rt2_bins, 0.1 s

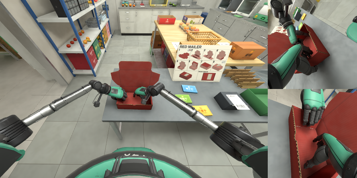R 472 -35 15, 1 1 -100, 63 77 2, 64, tips 14 -8 124, 14 96 126, 6 45 63, -11 43 56, -22 42 51. L 460 107 35, 26 -1 -97, 2 100 0, 37, tips 15 -21 124, 21 -73 125, 4 -73 125, -12 -73 122, -27 -75 109. Base. Head 0 47. Camera 100 1 585, 64 1 -77, 1 -100 0

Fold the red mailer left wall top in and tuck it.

0 128 128 128 128 128 128 125 128 128 128 128 128 128 128 128 128 128 128 128 128 128 128 128 128 128 128 131 128 188 128 124 128 128 128 128 128 131 128 128 132 128 128 132 128 128 128 128 128 128
